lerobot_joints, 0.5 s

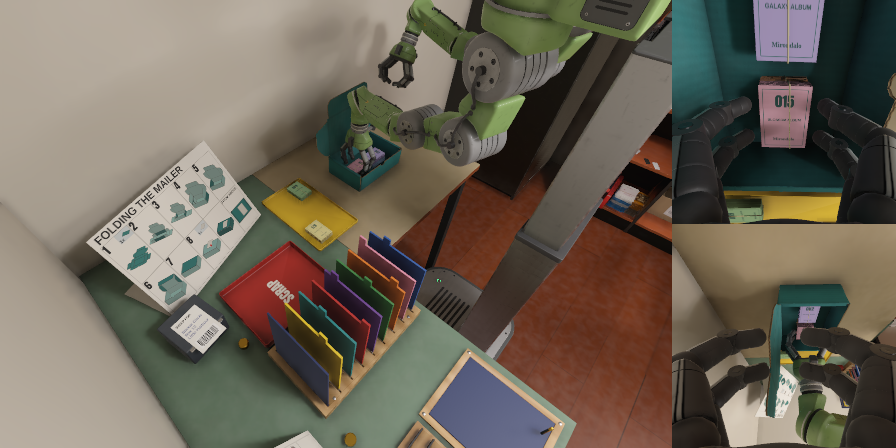R joints 15 23 45 32 81 -135 -138, 605 -209 1011, -1 50 -86, -100 -2 0, 28, tips 19 -22 130, 18 22 131, -18 22 130, -18 -22 131. L joints -19 7 47 27 29 -97 48, 534 45 829, 0 0 -100, -100 0 0, 63, tips 19 40 146, 18 -39 146, -18 -39 146, -18 40 147. Torso joints 813. Base. Camera -127 839 1680, 46 -47 -76, -72 -70 0
{"right_j1.pos": 14.6, "right_j2.pos": 22.8, "right_j3.pos": 45.1, "right_j4.pos": 31.9, "right_j5.pos": 80.6, "right_j6.pos": -134.8, "right_j7.pos": -138.4, "right_grip.pos": 22, "right_thumb_x.pos": 18.7, "right_thumb_y.pos": -22.3, "right_thumb_z.pos": 130.3, "right_index_x.pos": 18.4, "right_index_y.pos": 22.1, "right_index_z.pos": 130.7, "right_middle_x.pos": -18.4, "right_middle_y.pos": 21.8, "right_middle_z.pos": 130.2, "right_ring_x.pos": -18.4, "right_ring_y.pos": -22.1, "right_ring_z.pos": 130.5, "left_j1.pos": -18.6, "left_j2.pos": 7.4, "left_j3.pos": 47.2, "left_j4.pos": 26.7, "left_j5.pos": 29.5, "left_j6.pos": -97.3, "left_j7.pos": 48.3, "left_grip.pos": 50, "left_thumb_x.pos": 18.6, "left_thumb_y.pos": 39.7, "left_thumb_z.pos": 146.3, "left_index_x.pos": 18.4, "left_index_y.pos": -39.2, "left_index_z.pos": 146.2, "left_middle_x.pos": -18.4, "left_middle_y.pos": -39.2, "left_middle_z.pos": 146.2, "left_ring_x.pos": -18.4, "left_ring_y.pos": 39.5, "left_ring_z.pos": 146.6, "t1.pos": 812.9, "forward.pos": 0.0, "left.pos": 0.0, "turn_left.pos": 0.0}

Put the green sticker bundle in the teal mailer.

{"right_j1.pos": 14.6, "right_j2.pos": 22.8, "right_j3.pos": 45.1, "right_j4.pos": 31.9, "right_j5.pos": 80.6, "right_j6.pos": -134.8, "right_j7.pos": -138.3, "right_grip.pos": 23, "right_thumb_x.pos": 18.7, "right_thumb_y.pos": -22.5, "right_thumb_z.pos": 131.1, "right_index_x.pos": 18.4, "right_index_y.pos": 22.1, "right_index_z.pos": 130.6, "right_middle_x.pos": -18.4, "right_middle_y.pos": 21.7, "right_middle_z.pos": 130.2, "right_ring_x.pos": -18.4, "right_ring_y.pos": -22.3, "right_ring_z.pos": 130.6, "left_j1.pos": -10.8, "left_j2.pos": -5.5, "left_j3.pos": 65.5, "left_j4.pos": 30.4, "left_j5.pos": 35.0, "left_j6.pos": -109.3, "left_j7.pos": 63.3, "left_grip.pos": 50, "left_thumb_x.pos": 18.5, "left_thumb_y.pos": 39.9, "left_thumb_z.pos": 146.3, "left_index_x.pos": 18.4, "left_index_y.pos": -39.6, "left_index_z.pos": 146.2, "left_middle_x.pos": -18.4, "left_middle_y.pos": -39.6, "left_middle_z.pos": 146.2, "left_ring_x.pos": -18.4, "left_ring_y.pos": 39.9, "left_ring_z.pos": 146.6, "t1.pos": 812.7, "forward.pos": 0.1, "left.pos": 0.0, "turn_left.pos": 0.0}
